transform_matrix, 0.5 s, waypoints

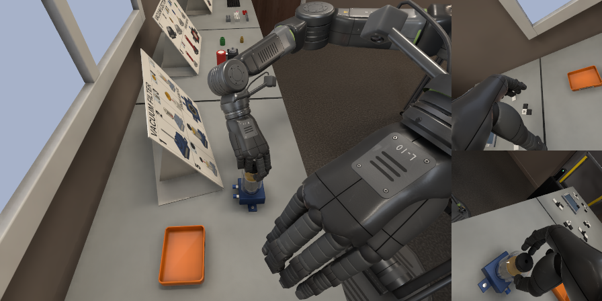R 509 -273 980, 0 0 -100, -3 100 0, 44, tips 15 18 124, 24 77 126, 6 77 125, -10 40 66, -22 39 60. L 583 -15 1201, 0 0 -100, -100 0 0, 96, tips 15 12 123, 21 -106 124, 4 -106 125, -13 -107 122, -28 -104 102. Camera 716 47 1457, -26 -62 -74, -91 42 -3
right matrix: -1.000 -0.027 0.004 0.509 -0.027 1.000 0.003 -0.273 -0.004 0.003 -1.000 0.980; gripper: 0.044; thumb: 0.015 0.018 0.124; index: 0.024 0.077 0.126; middle: 0.006 0.077 0.125; ring: -0.010 0.040 0.066; little: -0.022 0.039 0.060
left matrix: 0.000 -1.000 0.002 0.583 -1.000 0.000 0.002 -0.015 -0.002 -0.002 -1.000 1.201; gripper: 0.096; thumb: 0.015 0.012 0.123; index: 0.021 -0.106 0.124; middle: 0.004 -0.106 0.125; ring: -0.013 -0.107 0.122; little: -0.028 -0.104 0.102

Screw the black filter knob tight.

right matrix: -0.712 -0.702 0.002 0.510 -0.702 0.712 0.003 -0.272 -0.003 0.001 -1.000 0.980; gripper: 0.045; middle: 0.006 0.076 0.125; ring: -0.010 0.041 0.065; little: -0.021 0.039 0.060
left matrix: 0.000 -1.000 0.001 0.584 -1.000 0.000 0.002 -0.015 -0.002 -0.001 -1.000 1.200
